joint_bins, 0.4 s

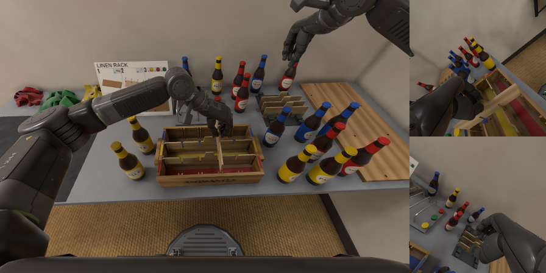R joints 102 51 -79 93 72 -77 40, 567 -263 1162, 5 0 -100, 100 5 5, 22, tips 15 28 124, 21 65 126, 4 65 126, -12 66 122, -28 68 109. L joints 74 24 -75 98 90 -62 -22, 418 -51 981, 0 -6 -100, -1 100 -6, 1, tips 15 -40 124, 21 -56 126, 4 -56 125, -12 -51 122, -27 -53 110. Torso joints 328. Base. Head 0 52. Camera 77 -1 1412, 61 0 -80, 0 -100 0

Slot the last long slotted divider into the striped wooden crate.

128 128 128 128 128 128 128 59 128 128 128 128 128 128 128 128 128 128 128 128 128 128 128 126 128 127 128 127 129 127 0 128 128 128 128 128 128 128 128 128 128 128 128 128 128 128 128 128 128 128 128 128
